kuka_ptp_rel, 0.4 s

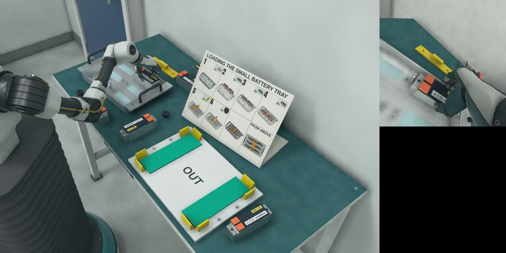R joints 40 4 72 -15 -76 31, 635 -321 56, 2 1 -100, 84 -55 1, 42, tips 15 17 124, 20 74 125, 4 74 125, -13 74 122, -28 70 109. Torso joints 335. Base. Camera -700 -850 1104, 70 17 -70, 23 -97 -1

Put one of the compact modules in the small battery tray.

PTP_REL {A1 -0.15, A2 0.11, A3 -0.84, A4 0.09, A5 0.88, A6 0.23}
GRIP(27.9)
SET_thumb({thumb_x -1.0, thumb_y -22.4, thumb_z 7.4})
SET_index({index_x 0.4, index_y 12.9, index_z 3.6})
SET_middle({middle_x 0.1, middle_y 8.5, middle_z 2.9})
SET_ring({ring_x -0.2, ring_y 3.2, ring_z 1.4})
